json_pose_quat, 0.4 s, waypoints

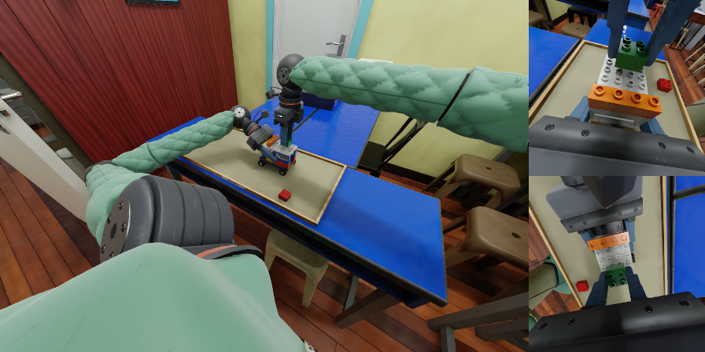R 482 477 888, 0 0 -100, 93 36 0, 31. L 472 503 812, 31 -81 -50, -93 -36 0, 63. Camera 105 77 1218, 42 60 -68, 82 -58 0
{"right": {"position": [0.482, 0.477, 0.888], "rotation": [0.001, 0.565, 0.825, -0.002], "gripper": 0.031}, "left": {"position": [0.472, 0.503, 0.812], "rotation": [0.282, 0.716, -0.489, 0.411], "gripper": 0.063}}

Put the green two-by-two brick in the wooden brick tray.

{"right": {"position": [0.486, 0.473, 0.888], "gripper": 0.024}, "left": {"position": [0.472, 0.503, 0.811], "gripper": 0.057}}
